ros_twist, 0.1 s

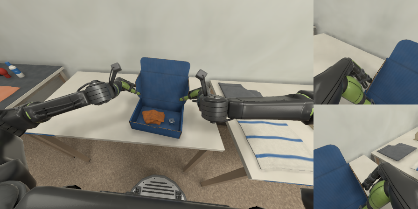R 498 -118 1006, 58 50 -64, 65 -76 0, 48, tips 8 -10 123, 16 54 126, 5 51 124, -12 48 121, -27 50 109. L 526 167 1002, 49 -59 -64, -77 -64 1, 40, tips 11 7 124, 23 -51 126, 5 -44 124, -12 -46 120, -28 -87 110. Base. Head 5 48. Camera 101 7 1354, 66 6 -75, 9 -100 0

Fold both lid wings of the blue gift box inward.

right_twist: {linear: {x: 0.009, y: 0.001, z: 0.000}, angular: {x: 0.00, y: 0.00, z: -0.09}}
right_gripper: {position: 0.049}
right_thumb: {thumb_x: 0.000, thumb_y: 0.000, thumb_z: 0.000}
right_index: {index_x: -0.002, index_y: -0.009, index_z: 0.007}
right_middle: {middle_x: 0.000, middle_y: 0.000, middle_z: 0.000}
right_ring: {ring_x: 0.000, ring_y: 0.000, ring_z: 0.000}
right_little: {little_x: 0.000, little_y: 0.000, little_z: 0.000}
left_twist: {linear: {x: 0.020, y: 0.003, z: 0.000}, angular: {x: 0.00, y: 0.00, z: 0.09}}
left_gripper: {position: 0.041}
left_thumb: {thumb_x: 0.000, thumb_y: 0.000, thumb_z: 0.000}
left_index: {index_x: 0.000, index_y: 0.000, index_z: 0.000}
left_middle: {middle_x: 0.000, middle_y: 0.000, middle_z: 0.000}
left_ring: {ring_x: 0.000, ring_y: 0.000, ring_z: 0.000}
left_little: {little_x: 0.000, little_y: 0.000, little_z: 0.000}
cmd_vel: {linear: {x: 0.000, y: 0.000}, angular: {z: 0.00}}
head: {pan: 0.00, tilt: 0.00}
